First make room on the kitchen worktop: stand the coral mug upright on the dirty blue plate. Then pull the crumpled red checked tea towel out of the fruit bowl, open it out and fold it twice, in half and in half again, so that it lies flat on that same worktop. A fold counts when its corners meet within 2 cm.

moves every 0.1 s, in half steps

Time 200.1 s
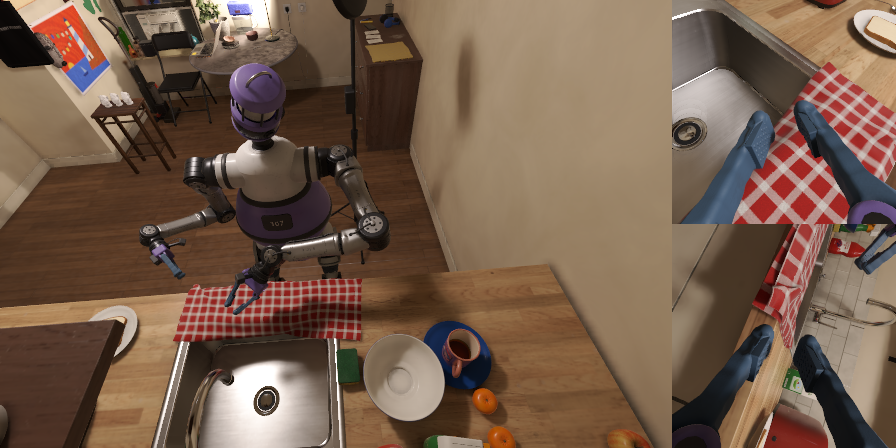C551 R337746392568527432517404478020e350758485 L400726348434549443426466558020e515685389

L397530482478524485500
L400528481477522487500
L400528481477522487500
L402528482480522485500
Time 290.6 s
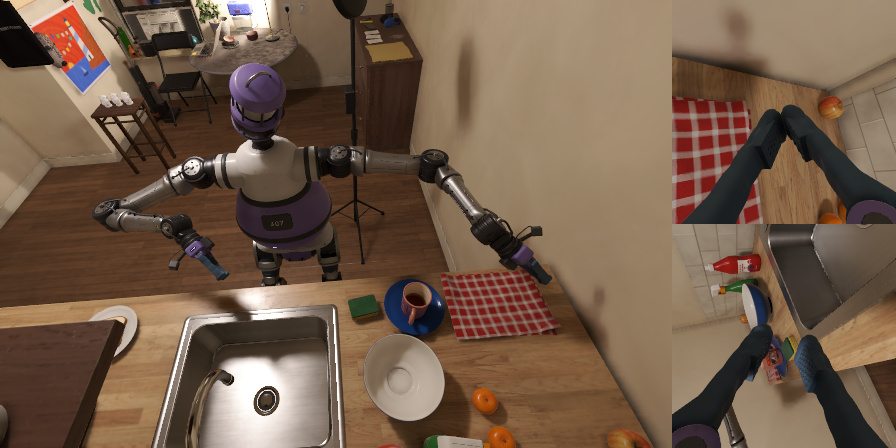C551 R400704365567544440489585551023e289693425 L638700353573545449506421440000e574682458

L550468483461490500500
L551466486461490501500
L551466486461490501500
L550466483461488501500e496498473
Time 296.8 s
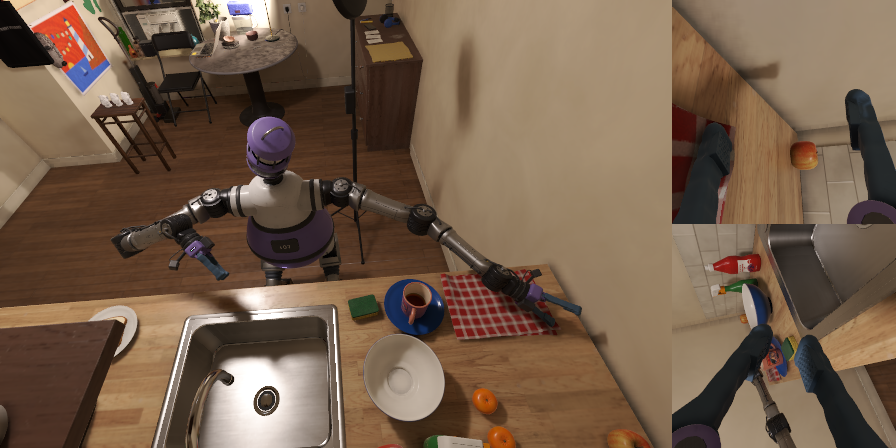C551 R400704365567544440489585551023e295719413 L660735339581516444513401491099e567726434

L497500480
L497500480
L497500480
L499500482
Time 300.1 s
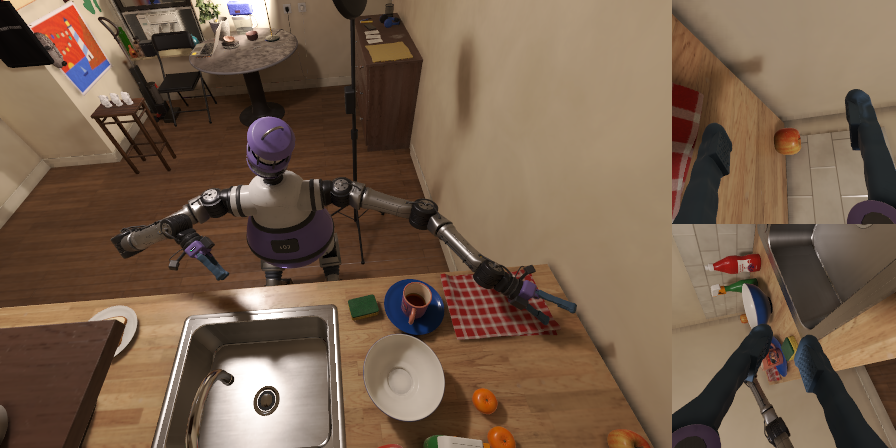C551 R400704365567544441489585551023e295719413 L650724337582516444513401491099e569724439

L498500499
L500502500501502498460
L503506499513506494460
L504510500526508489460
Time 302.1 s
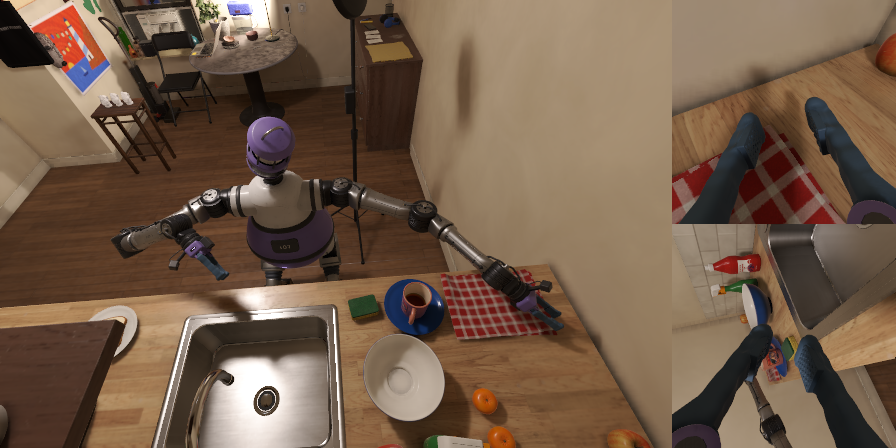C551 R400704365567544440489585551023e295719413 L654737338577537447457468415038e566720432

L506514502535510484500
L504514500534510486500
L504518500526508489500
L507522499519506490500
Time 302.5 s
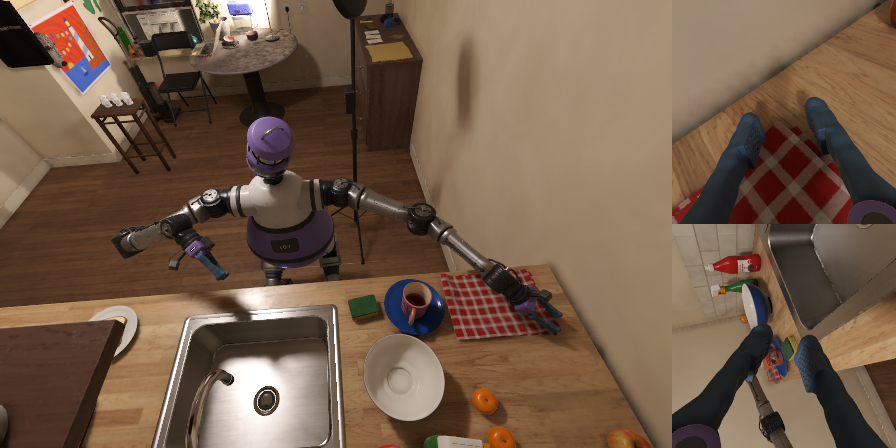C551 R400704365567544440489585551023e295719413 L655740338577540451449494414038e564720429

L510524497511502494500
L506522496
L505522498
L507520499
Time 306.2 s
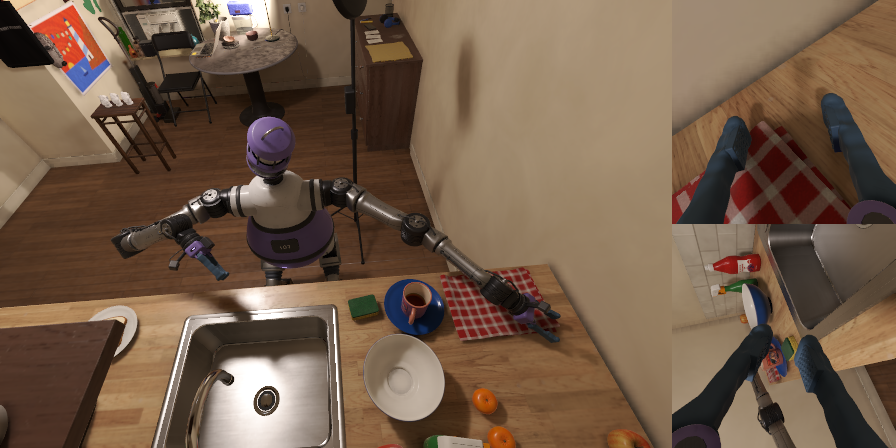C551 R400704365567544441489585551023e295719413 L654742335582541460457500410064e559720420

L495448545
L495450556499504497500e549472597
L497464577494508493500
L500482597493510491500
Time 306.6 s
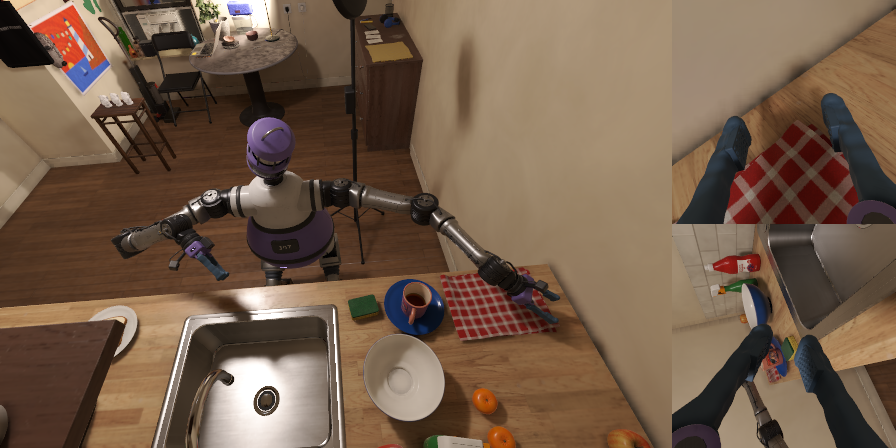C551 R400704365567544441489585551023e295720413 L653732348582538458454500411064e570716442

L503490605491514490500
L503494605492516488500
L502494607492516488500
L502494607492514488500
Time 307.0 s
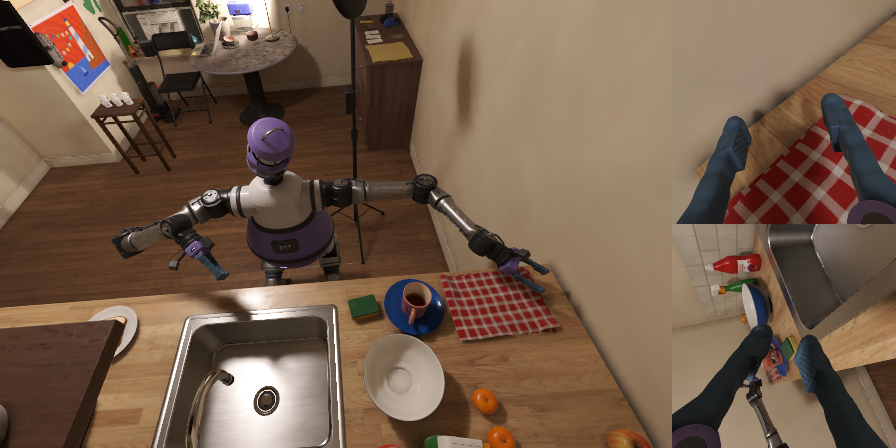C551 R400704365567544441489585551023e295719413 L653730371580528447445499416064e574721472

L502494607490514487500
L502496607490516487500
L503498605491516485500
L504504598491514485500
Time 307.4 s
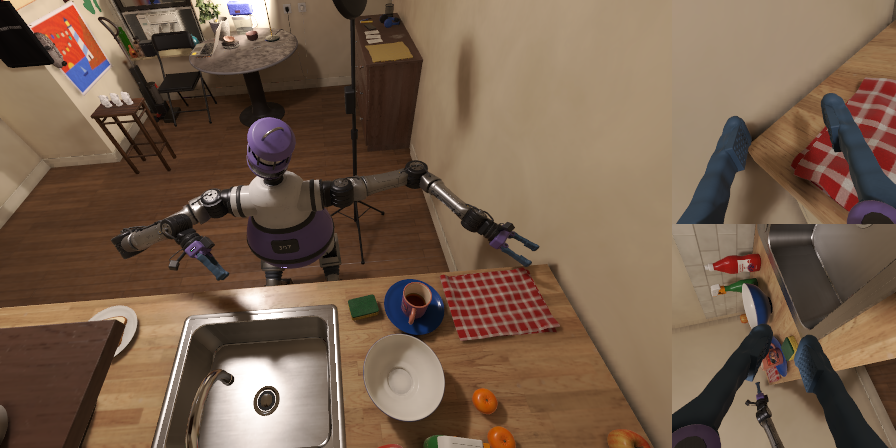C551 R400704365567544441489585551023e295719413 L654729394576516437436499423064e569724497

L506526582490512487500e467544566
L507548559488512487500
L506564535488512487500
L505570519488510487500
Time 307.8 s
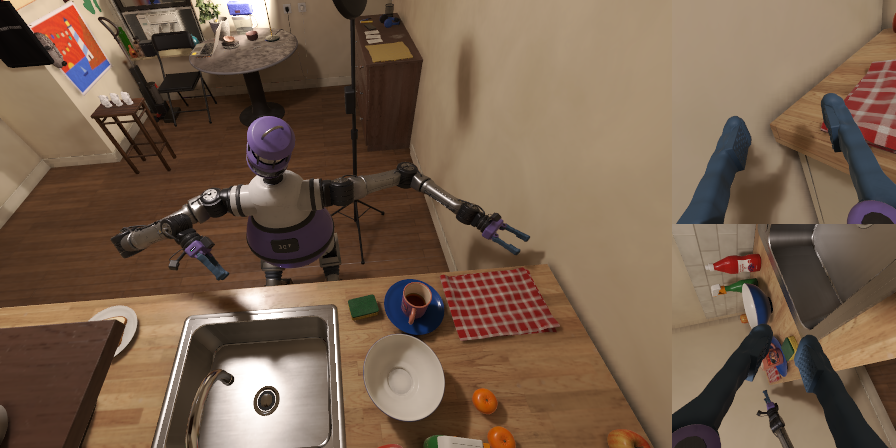C551 R400704365567544440489585551023e295719413 L655738408571503430430500429064e562738507

L504568512487508488500
L504568510489506489500
L505558509491506490500
L503546508492506493500
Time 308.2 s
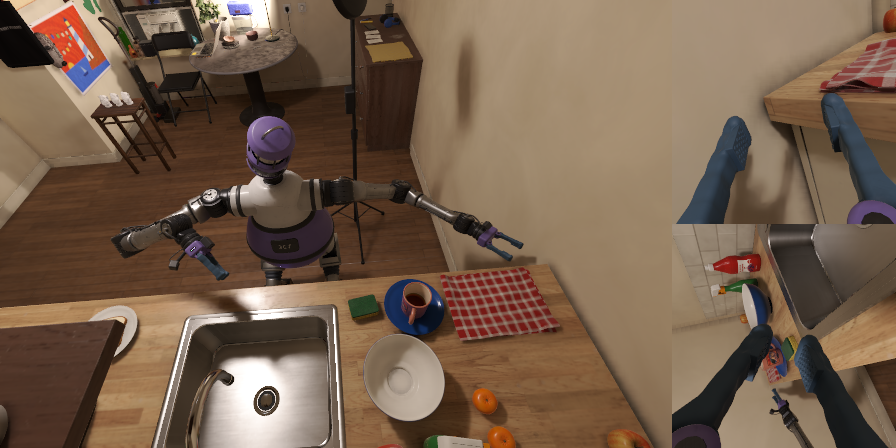C551 R400704365567544440489585551023e295719413 L656753410567491426426500433064e557758502

L500526504
L501508503498500499500
hold
hold
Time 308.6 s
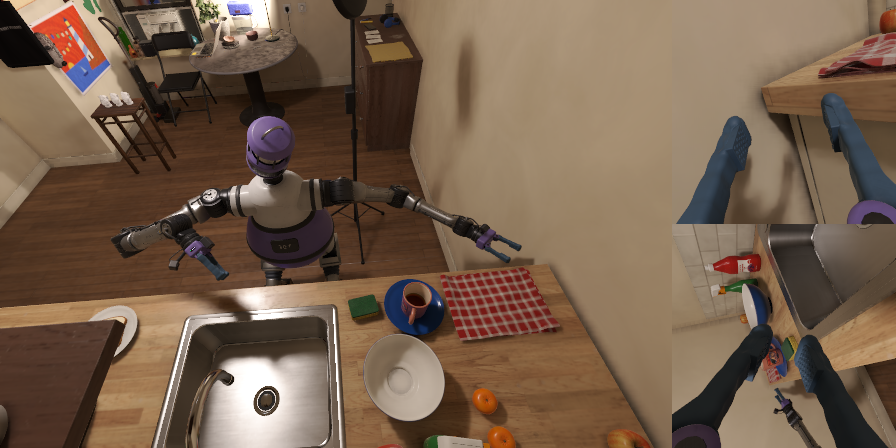C551 R400704365567544440489585551023e295719413 L656756411566488426425500434064e555762500

L500500500
hold
L499488502502500501536
L497466503503498503500
L495444502506496507500
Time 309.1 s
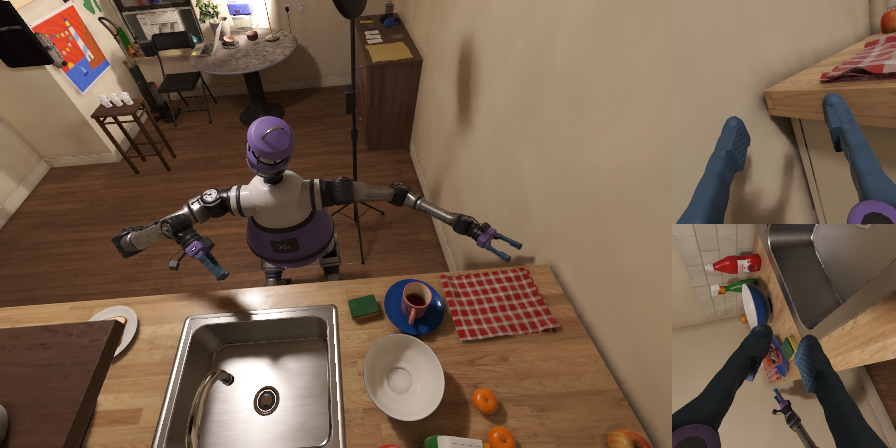C551 R400704365567544440489585551023e295719413 L655753411566490426426500433074e556759502

L492430503508494507500
L493424497505492509500
L495424485500492515500
L496434468494494521500
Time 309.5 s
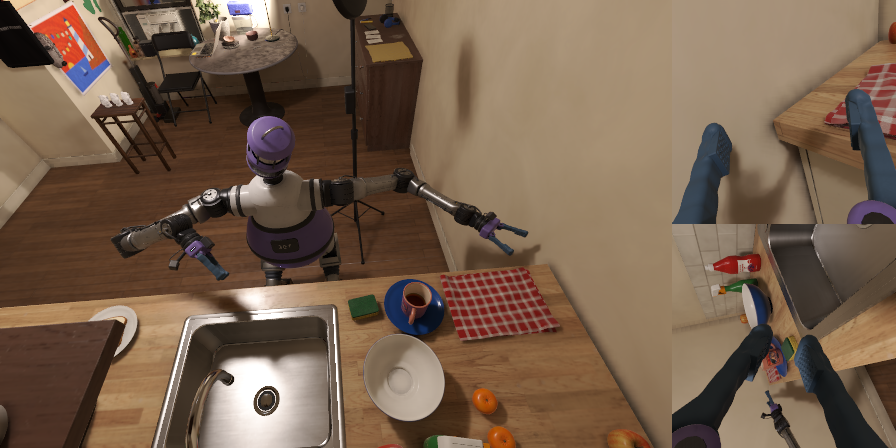C551 R400704365567544440489585551023e295719413 L654737411571498429429496429100e561742508

L497448454486494524500e525458476
L503460445481494527500
L504468441478494528500
L504474441477494525500
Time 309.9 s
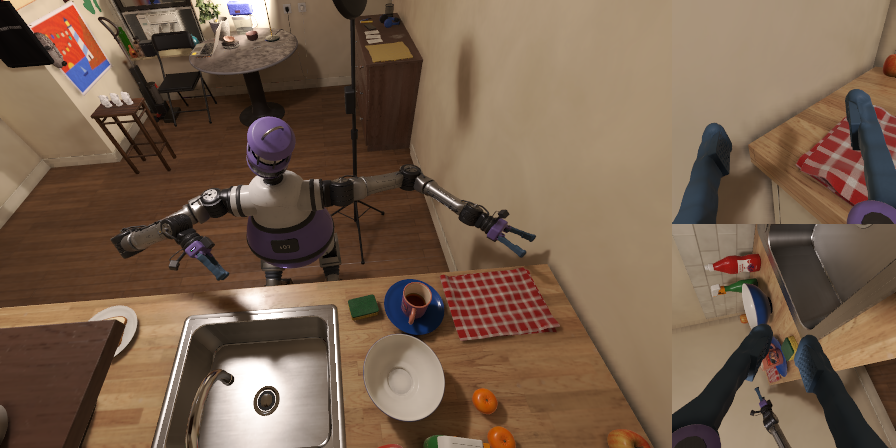C551 R400704365567544440489585551023e295719413 L654727399573503432435473429100e567734501

L504476441477494525500
L504480437476494527500
L505484435476494527500e518494438
L503486432475496524500e516488439
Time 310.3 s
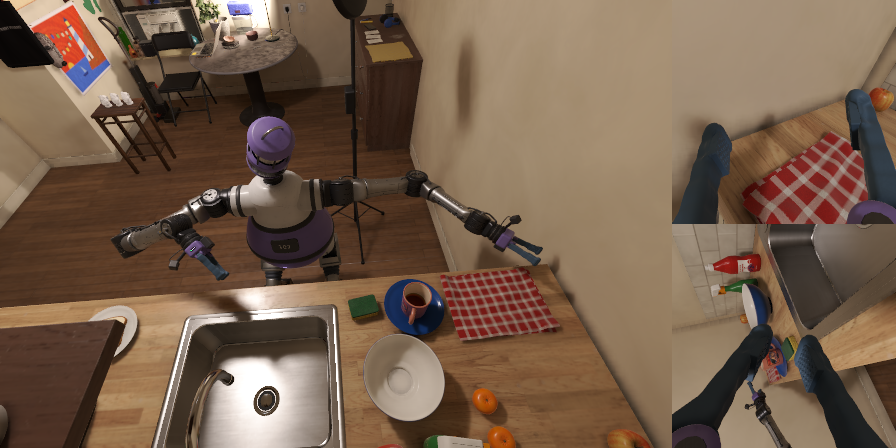C551 R400704365567544440489585551023e295719413 L655723385575506435447448433100e571733488

L505492429475496524500
L507500423475494524500
L507502419476494523500
L506506416474496522500
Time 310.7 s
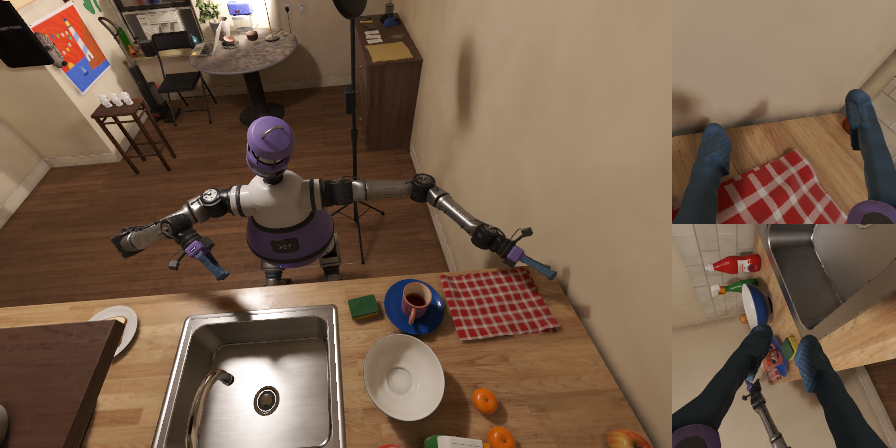C551 R400704365567544440489585551023e295719413 L657722368577507436460427444100e574723473

Re498500499 L506510416473496524500e499448411
L506514414475496524500e494468403
Re501502498 L505516412475496524500e484478394
L506520416476496523500
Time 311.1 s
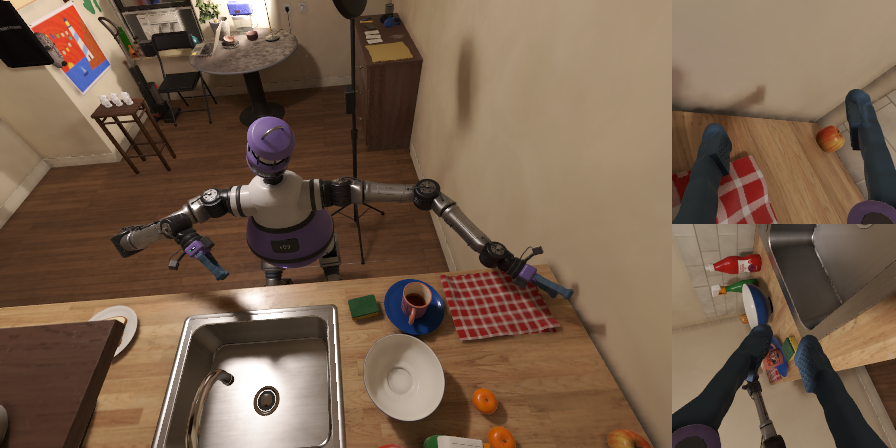C551 R400704365567544440489585551023e295719413 L659724350577508437476412459100e573714452

L507520429481496516500
L509522452487498512500
L510526470
L512526481
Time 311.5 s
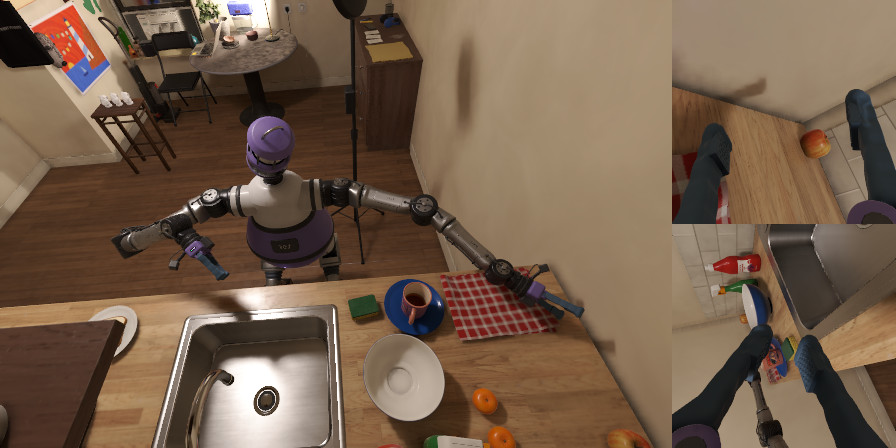C551 R400704365567544440489585551023e295719413 L660728338577508437485406469100e567716434

L510524487
L507518492
L503510497499498502500
hold
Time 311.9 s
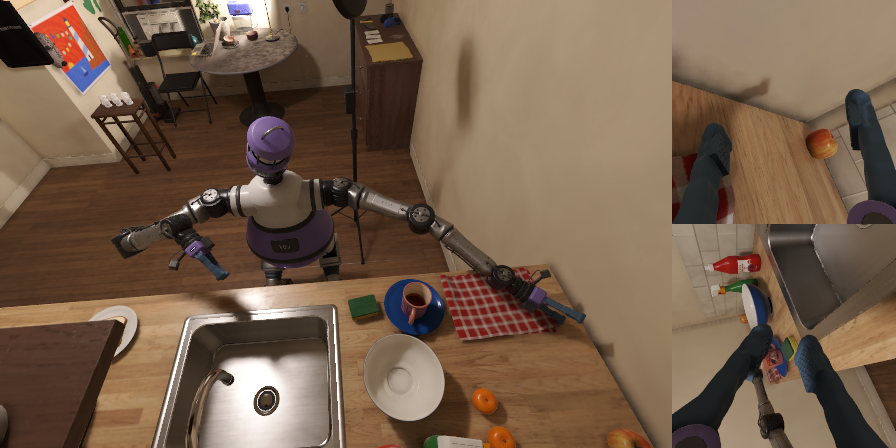C551 R400704365567544440489585551023e295719413 L662732336578509438485406468100e564719428

L500500500500500500500
L500500500
hold
L500504500
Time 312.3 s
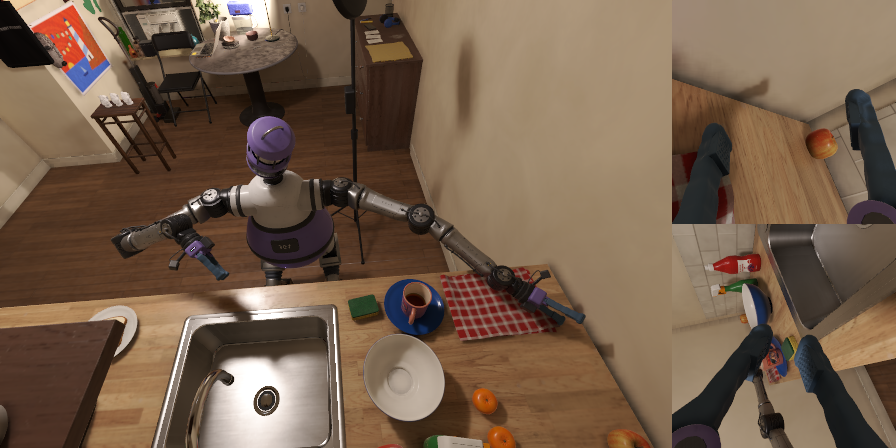C551 R400704365567544440489585551023e295719413 L662732336578509438485406468100e564719428

L500510500
L500514500
L500516500
L500514500
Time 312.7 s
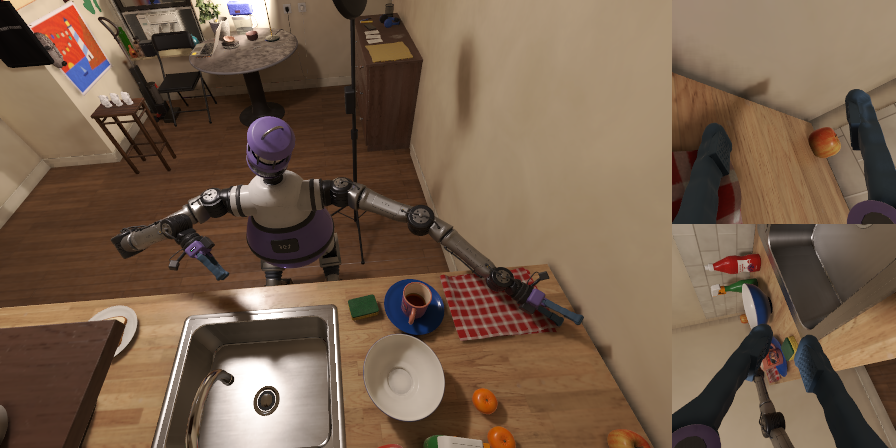C551 R400704365567544440489585551023e295719413 L662735336578509438485406468100e564721428

L500508500
hold
hold
L500502500
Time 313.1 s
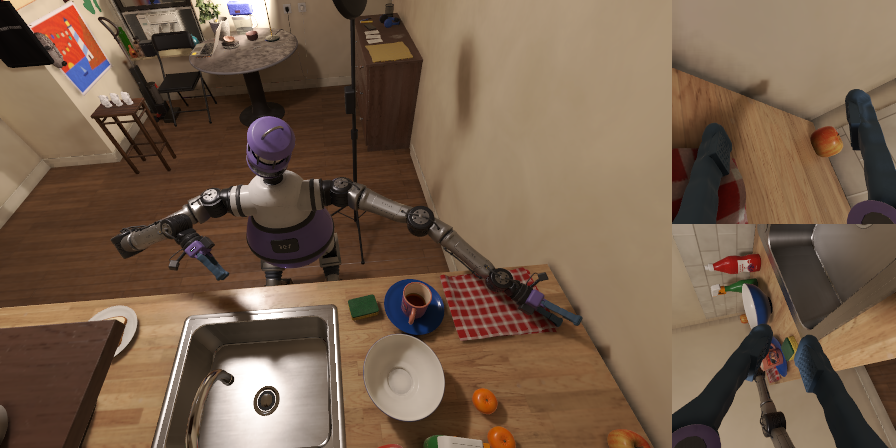C551 R400704365567544440489585551023e295719413 L662736336578509438485406469100e564721428

hold
L500500500
hold
L500500500
L500502500
hold
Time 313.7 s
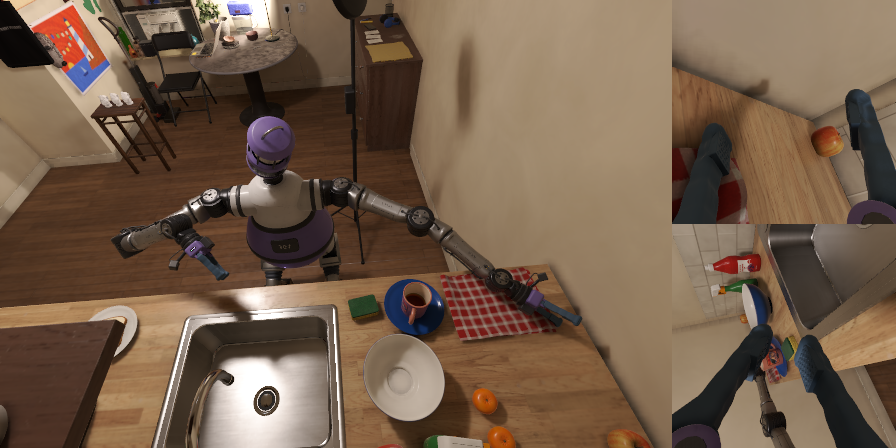C551 R400704365567544440489585551023e295719413 L662736336578509438485406468100e564722428

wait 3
L500502500
hold
L500502500
L501502498
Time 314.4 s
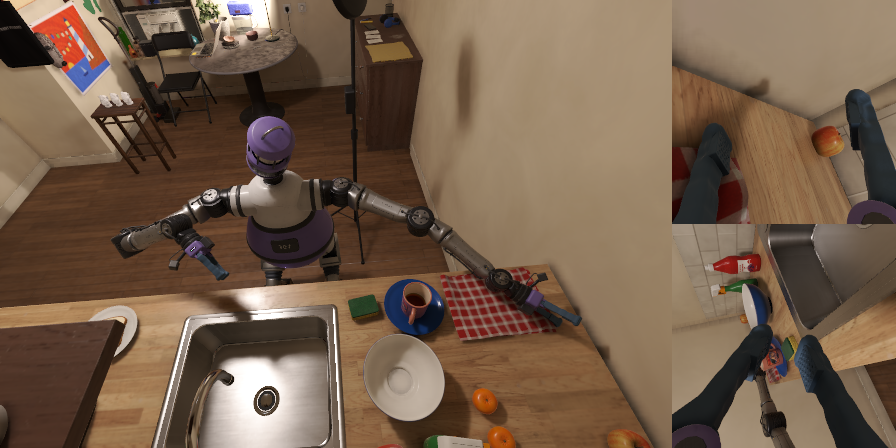C551 R400704365567544440489585551023e295719413 L662736336578509438485406468100e564722428

L500502494
L497504490
L496504490
L497504490
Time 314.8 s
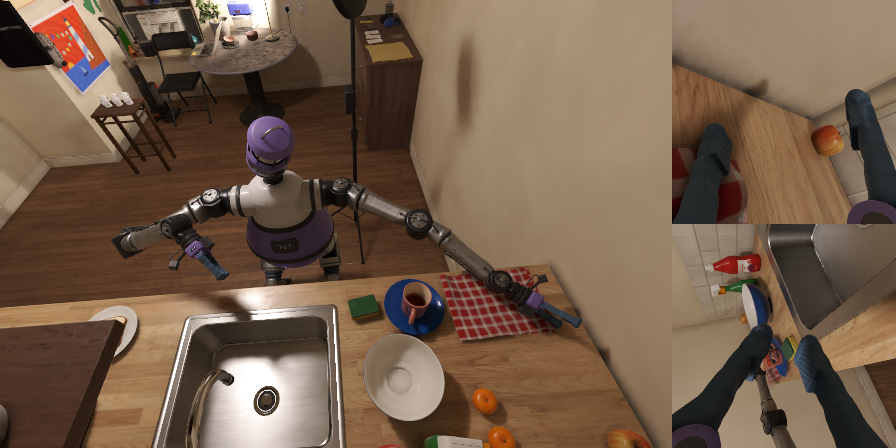C551 R400704365567544440489585551023e295719413 L662737335578509438485406468100e562723425

L498504488
hold
L500504496
hold
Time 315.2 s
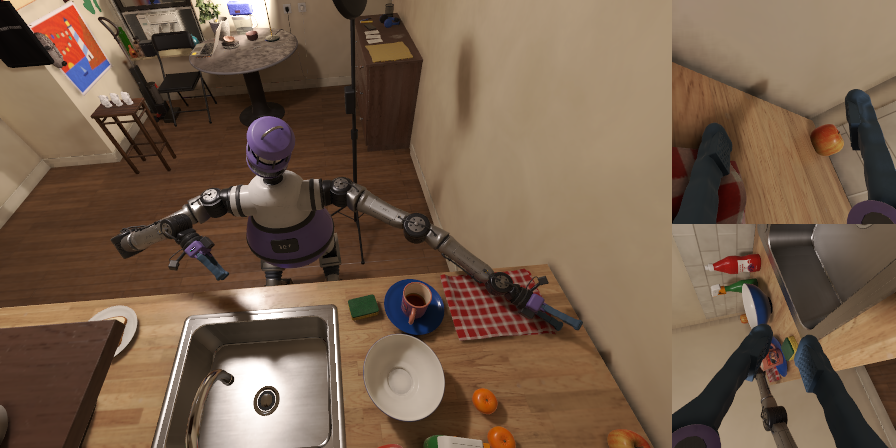C551 R400704365567544440489585551023e295719413 L662737333578508438485406468099e560724421

hold
L499490497
L497478501
L494468509
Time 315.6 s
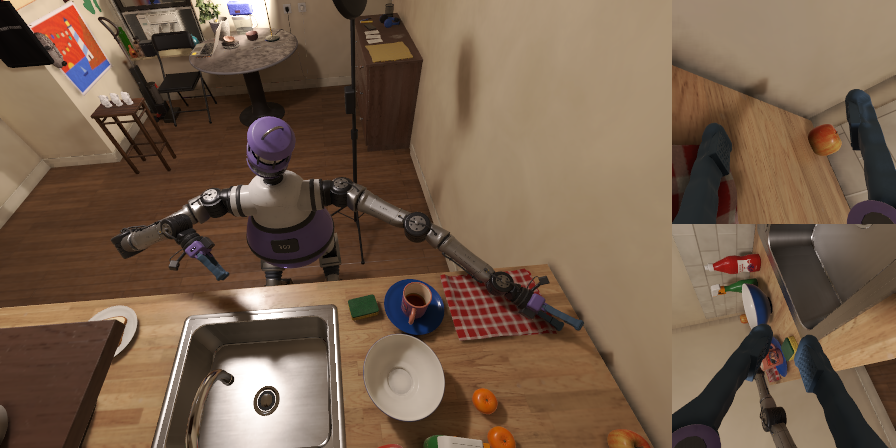C551 R400704365567544441489585551023e295719413 L661735333578509438485406468100e561722423

L488466514
L478468522
L470470531
L465470538
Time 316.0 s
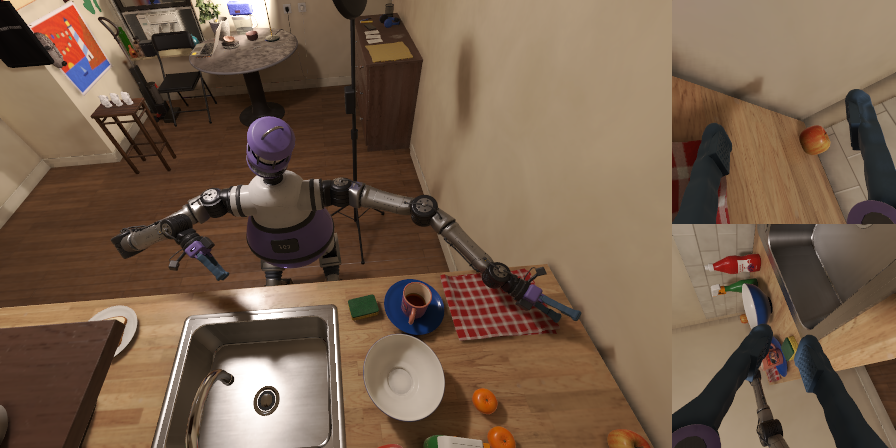C551 R400704365567544441489585551023e295719413 L657728338578509438485406468100e569715438

L465470538
L470476531
L478482523
L488490513
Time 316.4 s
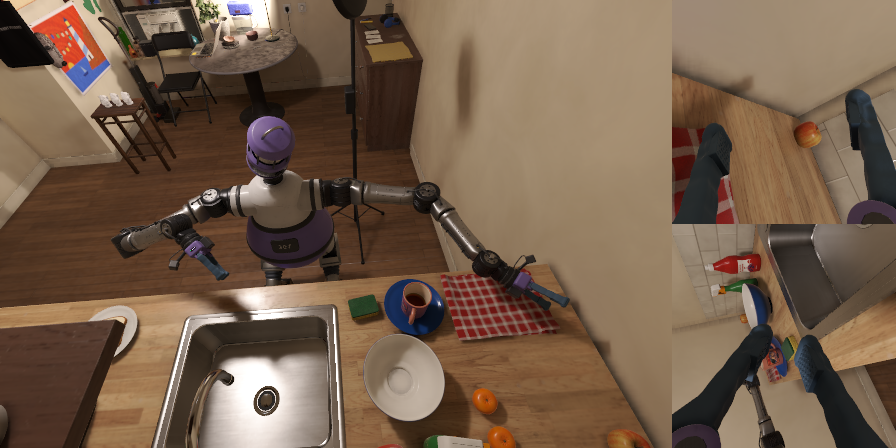C551 R400704365567544441489585551023e295719413 L650722345578509438485406468100e573715451

L497496503
hold
hold
R497492514500500500540 L494492519509502493500
R491486529500500500540 L488484540519504486500
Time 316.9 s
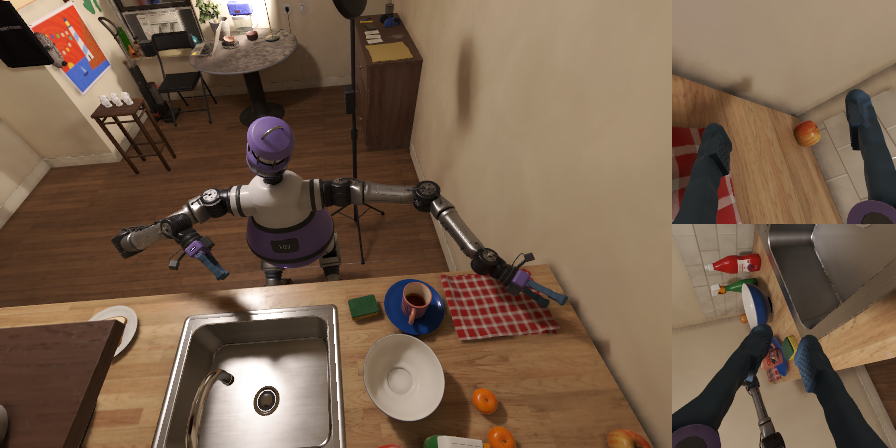C551 R400704366567544441489585551023e294719413 L649721347578509438483408466100e573715454

R489482539498500499540 L483478558522506483500
R489480539500500500540 L481474563525508480500
R487480538500500500540 L480474565526510478500
R487480538 L480476565526508478500
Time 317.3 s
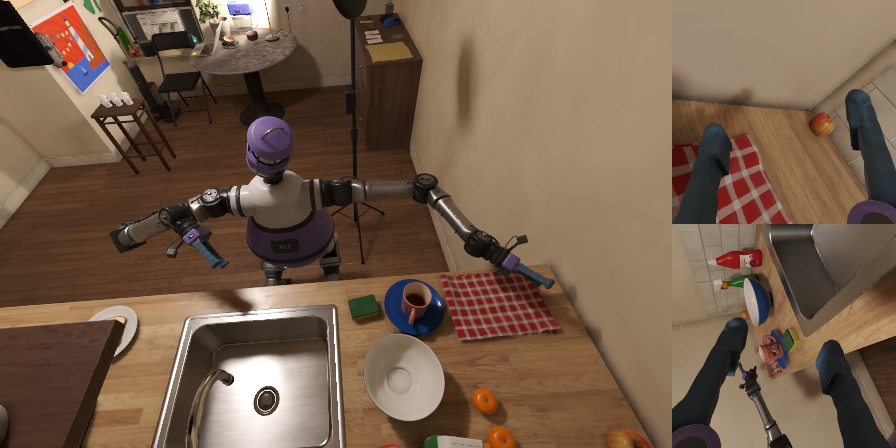C551 R397699375567544440489586550063e292716417 L645716360575510435468419451100e574720470

R489480539 L478476565526508478500e494536562
R490482537 L478478565526508478500e491540559
R490484535 L478480566526508478500
R491486529 L475480568528508479500
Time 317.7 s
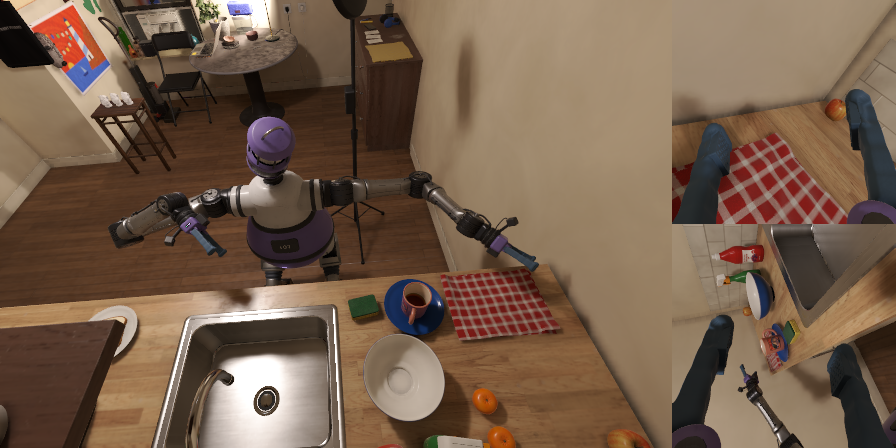C551 R395695383567543440490586550097e290714421 L640711375573510433453437439100e573728484

R493492517 L472482569528508479500
L472486569526508478500
L472488569526508478500e478518560
L472488571528508479500e476518555
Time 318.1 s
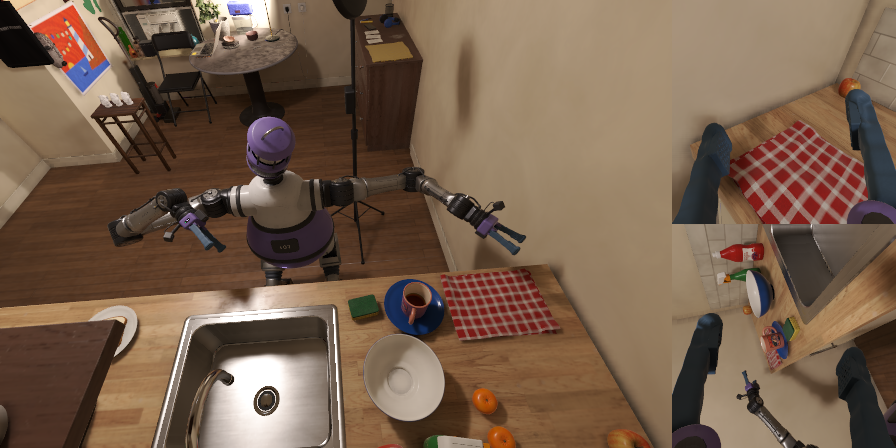C551 R394694385567543440489586550100e289714422 L634708388571512431441456432100e568733497

L470488570528508479500
L470488570526508478500
R500500500 L472490571526508478500
L473488567525508480500e467500556
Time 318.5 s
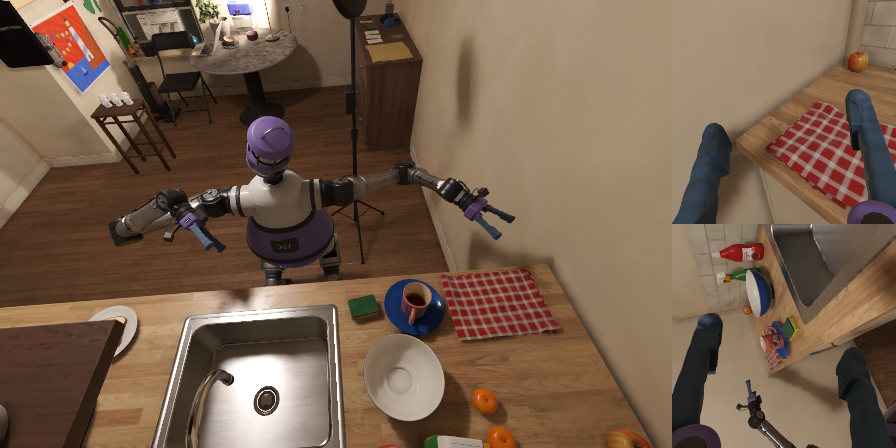C551 R394694385567544440489586550100e289714422 L627705406569515429431484429100e562734511

L477490558521508485500
L483494543518506488500
L491496522
hold
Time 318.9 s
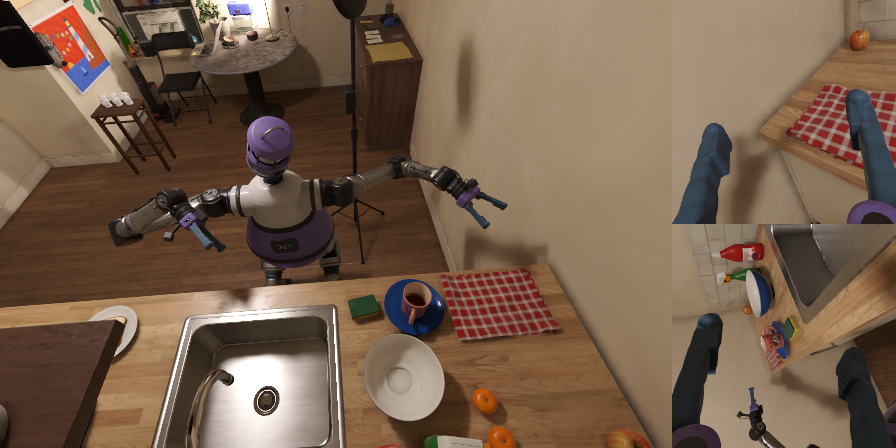C551 R394694385567543440489586550100e289714422 L623703415568517429428500431100e556733518

L500500500500500500500
hold
hold
hold
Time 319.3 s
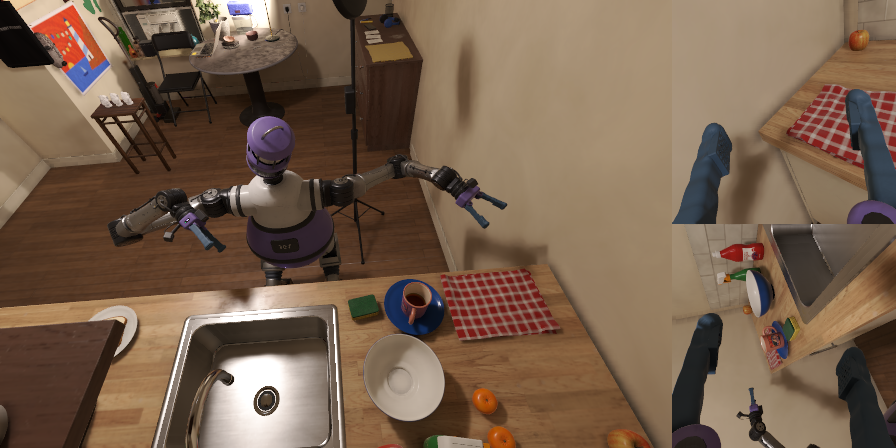C551 R394694385567543440489586550100e289714422 L622703415568517429428500431100e556733518

hold
hold
hold
hold
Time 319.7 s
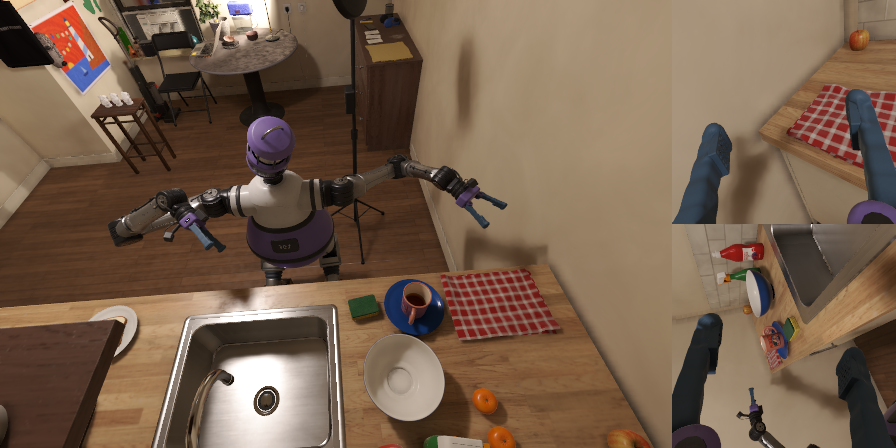C551 R394694385567544440489586550100e289714422 L623703415568517429428500431100e556733518

done
